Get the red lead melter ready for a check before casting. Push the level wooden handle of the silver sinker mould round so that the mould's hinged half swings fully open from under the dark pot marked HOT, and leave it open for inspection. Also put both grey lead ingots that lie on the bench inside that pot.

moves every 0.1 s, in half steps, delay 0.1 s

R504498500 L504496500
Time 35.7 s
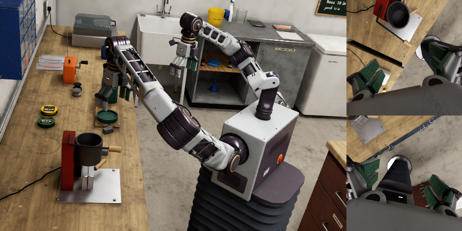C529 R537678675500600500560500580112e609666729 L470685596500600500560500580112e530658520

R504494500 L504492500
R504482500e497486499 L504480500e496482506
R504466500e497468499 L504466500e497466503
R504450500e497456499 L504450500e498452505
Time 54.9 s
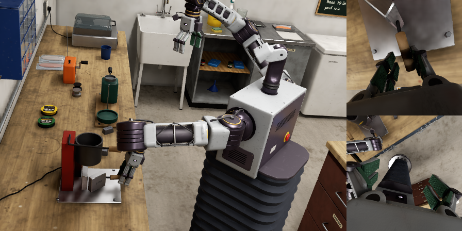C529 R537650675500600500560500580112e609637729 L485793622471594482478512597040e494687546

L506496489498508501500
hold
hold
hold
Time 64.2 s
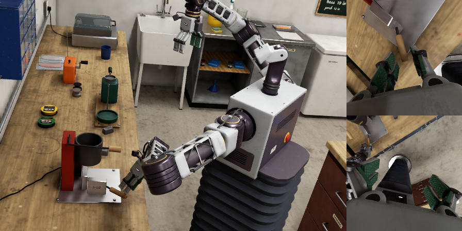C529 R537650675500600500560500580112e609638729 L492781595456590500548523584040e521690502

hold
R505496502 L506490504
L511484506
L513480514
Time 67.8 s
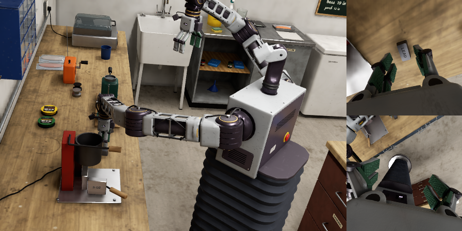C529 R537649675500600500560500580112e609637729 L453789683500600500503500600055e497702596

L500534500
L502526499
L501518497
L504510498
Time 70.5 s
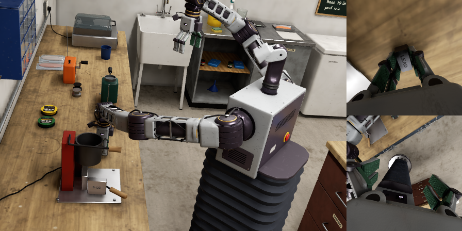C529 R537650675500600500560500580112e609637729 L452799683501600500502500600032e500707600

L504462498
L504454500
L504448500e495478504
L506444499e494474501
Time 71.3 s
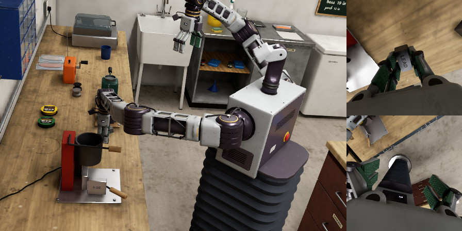C529 R537650675500600500560500580112e609637729 L452779682500600500502500600032e496697593

L506420489
L502416488500498500500
L503418486
L502420484
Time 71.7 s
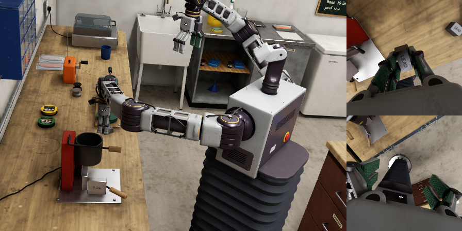C529 R537650675500600500560500580112e609637729 L453765680500600500501500600032e493690588

L504420479
L505416472e497464477
L506416463e495464474
L504418457e497470468
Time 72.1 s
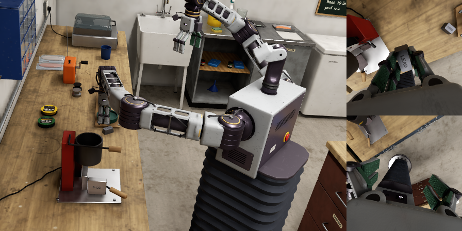C529 R537650675500600500560500580112e609637729 L453746674500600500501500600032e492683581

L502422454e499474466
L500424448499498498500e500478463
L496434441e501478461
L496444434
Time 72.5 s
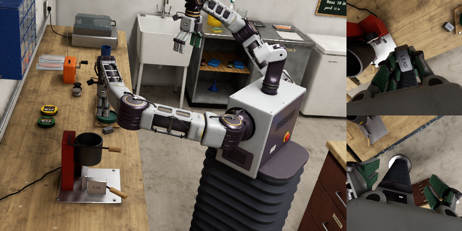C529 R537649675500600500560500580112e609637729 L452731663500600500500500600032e491677571

L496456430
L497458427
L495468426
L495476426
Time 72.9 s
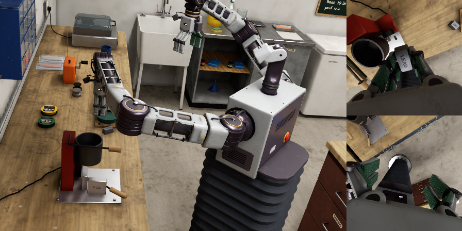C529 R537650675500600500560500580112e609637729 L451723650500600500500500600032e492674557

L494488431
L495496432e511502454
L497504436e511504459
L497510442500498500500e511508460
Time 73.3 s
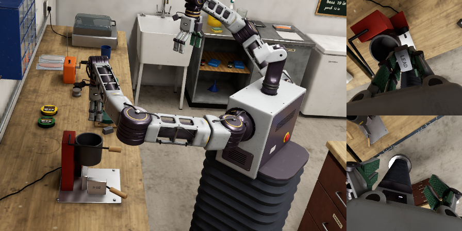C529 R537650675500600500560500580112e609637729 L449721634500600500500500600032e495675544

L496516450e509510470
L494518455e509510475
L495520463
L498522470
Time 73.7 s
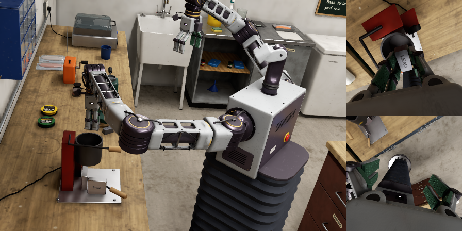C529 R537650675500600500560500580112e609638729 L447726621500600500500500600032e498677535

L500518478
L501512487
L501506493
L503502497
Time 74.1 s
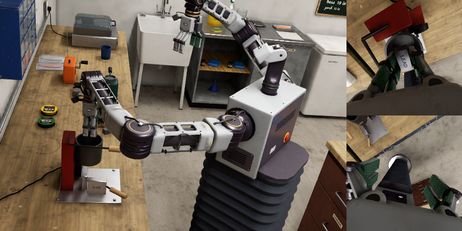C529 R537650675500600500560500580112e609638729 L446731617500600500500500600032e499679531

hold
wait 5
L505492502
hold
hold
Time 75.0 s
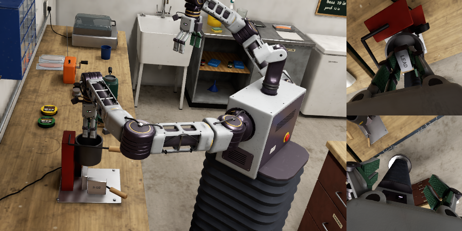C529 R537650675500600500560500580112e609638729 L446732617500600500500500600032e499679531

L504494500
hold
L503498501
L503502501
L503506501
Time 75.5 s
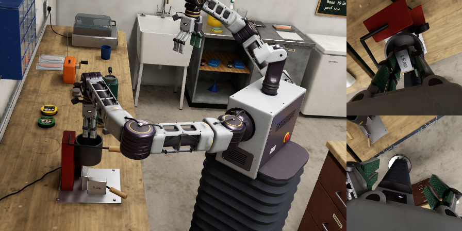C529 R537650675500600500560500580112e609638729 L446733617500600500500500600032e499679531

L503510501
L503516501
L503520501
L504524498
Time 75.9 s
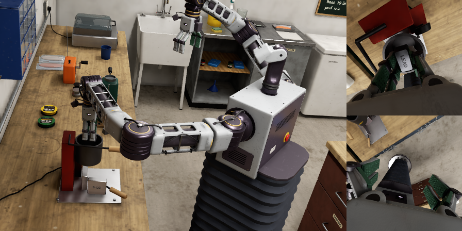C529 R537650675500600500560500580112e609638729 L445737618500600500500500600032e499680531

L504526498
L506528499
L508530499
L506532499
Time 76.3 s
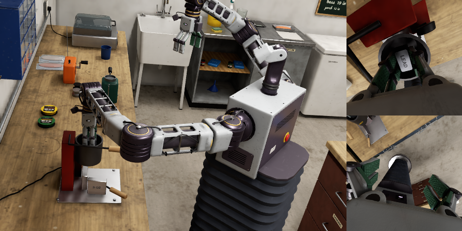C529 R537650675500600500560500580112e609638729 L446744617500600500500500600032e499682531

L504532500e496504510
L503528501
L503526501
L504526500
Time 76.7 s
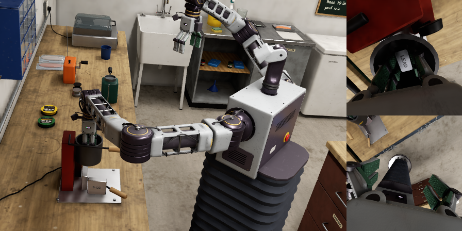C529 R537650675500600500560500580112e609637729 L446752617500600500500500600032e499684531

L504524500
L503518501
L503512501
L504506498
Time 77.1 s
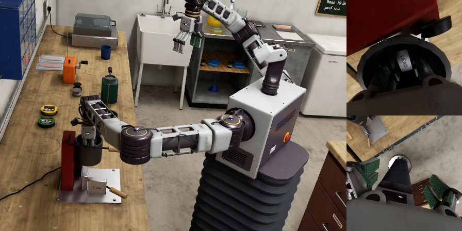C529 R537650675500600500560500580112e609638729 L446759617500600500500500600032e499686532

L504504498
hold
hold
hold
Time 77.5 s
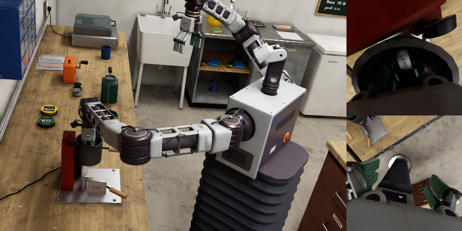C529 R537650675500600500560500580112e609638729 L446760617500600500500500600032e499686532

L504496500500500500514
L504496500500500500505
hold
hold
hold
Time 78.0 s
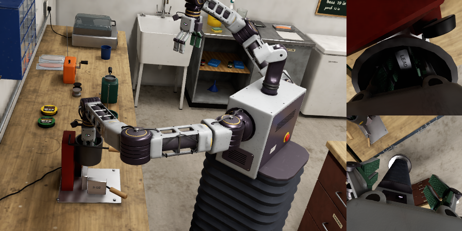C529 R537649675500600500560500580112e609637729 L446760617500600500500500600037e499686532

hold
hold
hold
L504490500
L504482500
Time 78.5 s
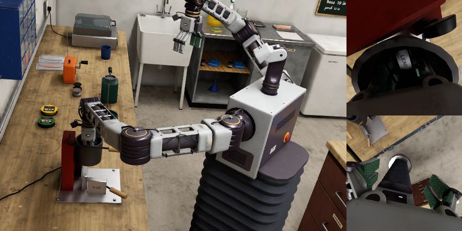C529 R537650675500600500560500580112e609638729 L446760617501600500500500600037e499686532

L504472500
L504464500
L504456498
L504448498
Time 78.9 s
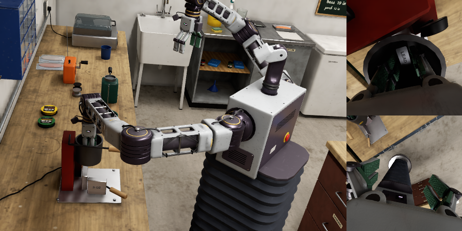C529 R537650675500600500560500580112e609638729 L446754617500600500500500600037e499685531

L504444500e497482508
L505444502
L505446502
L506450499
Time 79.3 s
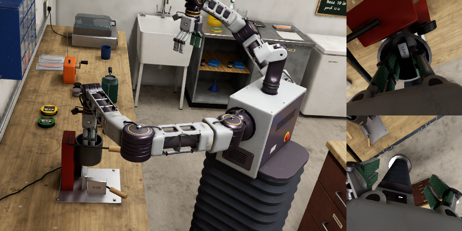C529 R537649675500600500560500580112e609637729 L446744617500600501500499600037e499682531

L504452500
L503458501
L503468501
L503480501
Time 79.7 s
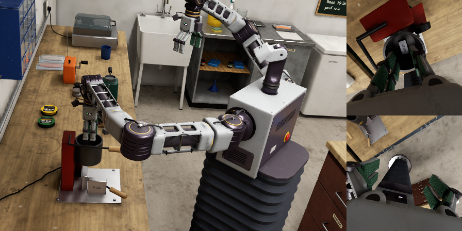C529 R537650675500600500560500580112e609637729 L446735617500600500500500600037e499680531

L503490501
L503494501
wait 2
L503494503
L504490509
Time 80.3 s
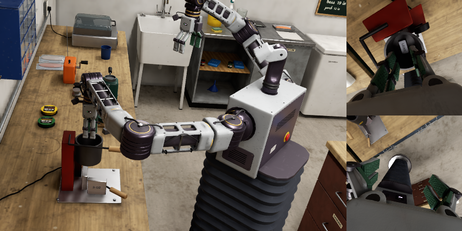C529 R537650675500600500560500580112e609637729 L446733617500600500500500600037e499680531

L505486517
L508484523
L509484531
L510484539
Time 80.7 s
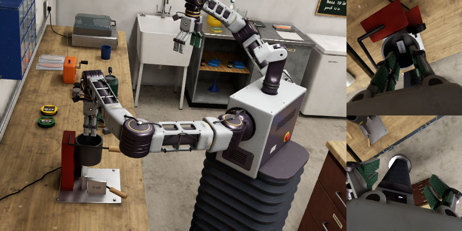C529 R537650675500600500560500580112e609637729 L446731620501600500500500600037e498679534

L510484548501498502500e487488540
L510486554501496502500
L511486561503494501500
L510486565505492502500
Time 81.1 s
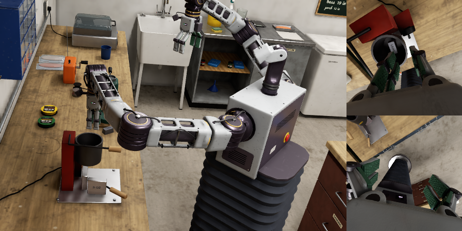C529 R537650675500600500560500580112e609638729 L448728630500600500498500600037e496677541

L510492570505492502500
L509496572505490502500
L511500576506488504500
L512502580507486506500e491498560
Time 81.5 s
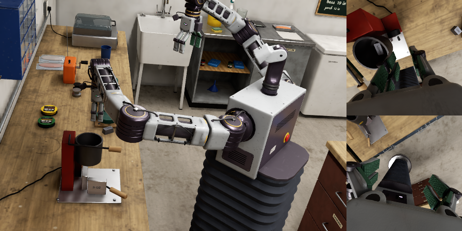C529 R537649675500600500560500580112e609638729 L449727643499600503493497600037e493676552

L514502583509486505500e492496564
L513500586510484504509e495498565
L513504586510484502500e497504571
L513504588510484504500e500502572
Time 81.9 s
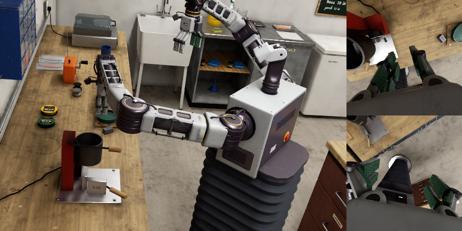C529 R537650675500600500560500580112e609637729 L451728663496600509481490598041e491676564

L513508588510482504500
L511510587509482505500
L512510589509482505500
L512510589511482506500
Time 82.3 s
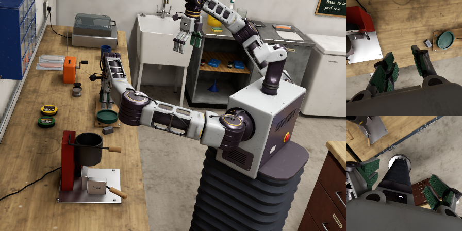C529 R537650675500600500560500580112e609637729 L453731683492599514468484594046e492676579

L512510584511482506500
L509510577511482506500
L503510575510482504500e523510569
L499512570510482504500e525506574
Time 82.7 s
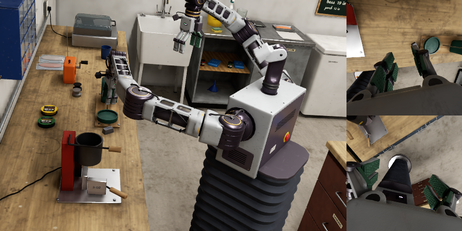C529 R537650675500600500560500580112e609637729 L454733701487597520457476587046e495679594

L500514567510484504500
L504516561509486505500
L505514559509486505500
L507514551509486505500
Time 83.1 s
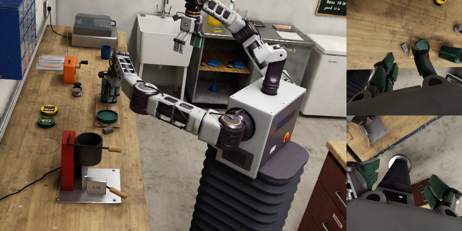C529 R537650675500600500560500580112e609638729 L454737716482595524447470579046e500680607

L504512544506488504500
L503510538506490504500
L504510531506492504500
L505506522505492502500
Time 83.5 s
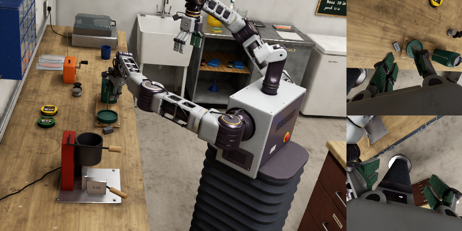C529 R537649675500600500560500580112e609637729 L455740726478594526441466573046e507683618

L504502514
L503500507503498501500
L503498501
L503496497501500502500
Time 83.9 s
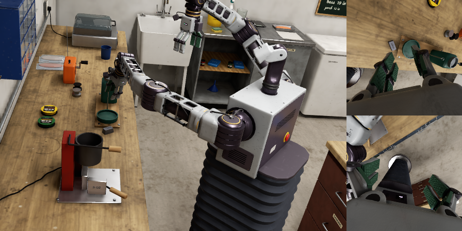C529 R537650675500600500560500580112e609637729 L455742732476593528438463569046e510685622

L503496497
hold
hold
hold
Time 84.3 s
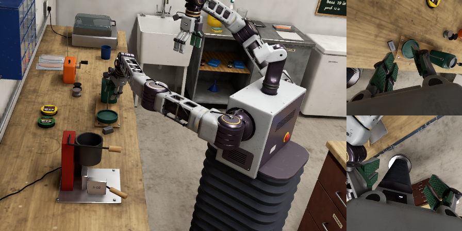C529 R537650675500600500560500580112e609637729 L455742732475593528438463569046e510685623

hold
L503498492
L502498490
hold
hold
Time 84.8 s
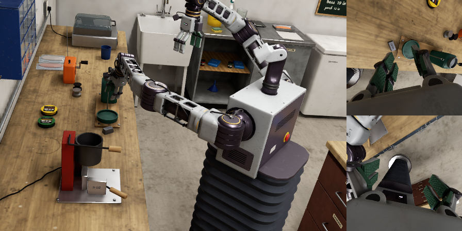C529 R537650675500600500560500580112e609637729 L455742731475593528438463569046e509685622

hold
L505498496
R504506498e496512500 L505506496e511510515
R503518497e496522500 L503516497e511520515
R501530497e496536500 L503528497e511536515
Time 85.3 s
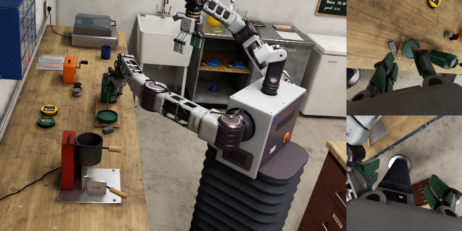C529 R537651675500600500560500580112e609638729 L455744731475593528438463569046e509685622

R502538499e496544500 L503536497e510546513
R502548499e496550502 L503546497e510552513
R502548499e497550503 L503548497e510552513
R504538498e496544500 L503538497e510546513
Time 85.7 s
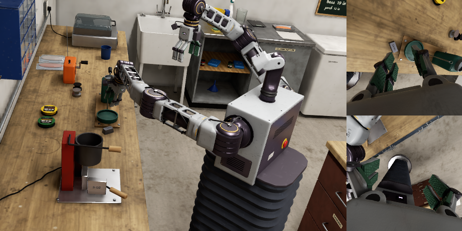C529 R537661675500600500560500580112e609646729 L455754731475593528438463569046e509693622

R503534497e497542499 L505532496e509544511
R503536497e495544498 L505534496e509546511
R503538497e496546500 L505538496e510548513
R503536497e497544499 L503536497e510546513
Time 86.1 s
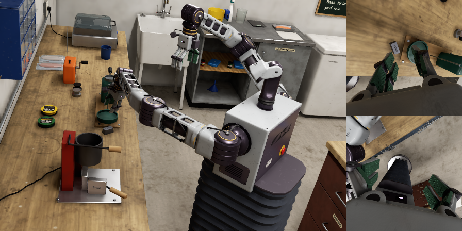C529 R537670675500600500560500580112e609656729 L455763731475593528438463569046e509702622

R502538499e497544499 L503536497e510546513
R502538499e497546499 L503536497e510546513
R504540498e496546500 L503540497e510548513
R503538497e496544500 L503538497e509548511
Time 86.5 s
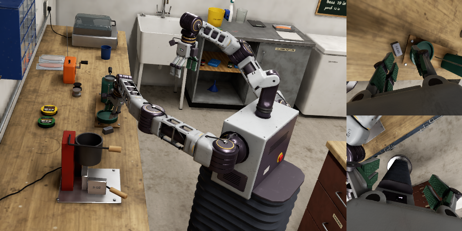C529 R537679675500600500560500580112e609665729 L455772731475593528438463569046e509711622

R501536497e496542500 L505534496e509544511
R501536497e497542499 L503534497e509542511
R504536498e497544499 L503534497e510544513
R504536498e497544499 L503536497e509548511
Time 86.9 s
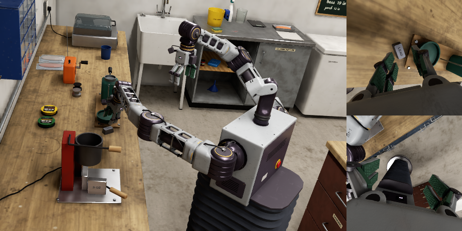C529 R537687675500600500560500580112e609674729 L455780731475593528438463569046e509720622

R502532499e497542497 L503532497e509544511
R502524499e496536495 L503524497e509538511
R503512497e497522497 L503510497
hold
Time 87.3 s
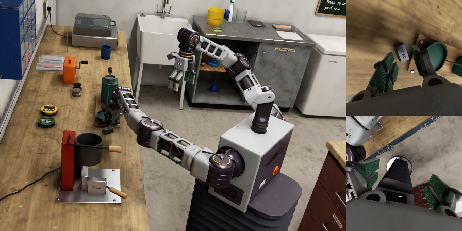C529 R537695675500600500560500580112e609682729 L455788731475593528438463569046e509729622

hold
hold
hold
hold
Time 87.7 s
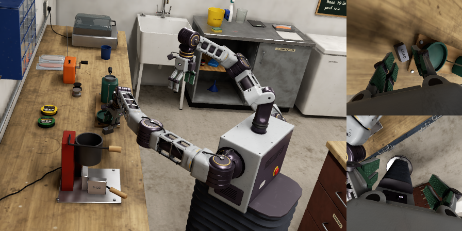C529 R537694675500600500560500580112e609682729 L455787731475593528438463569046e509729622

L504500498500500500495
L502502499
L500506500
L500508500499500498500
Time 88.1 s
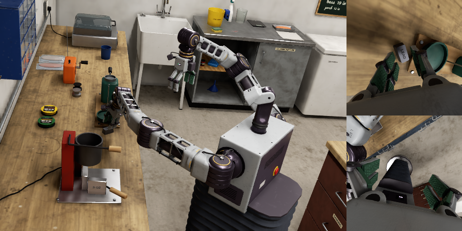C529 R537695675500600500560500580112e609682729 L454788732475593528438463569041e510729623

L499512503
L496516502497500499500
L498520501
L500520500
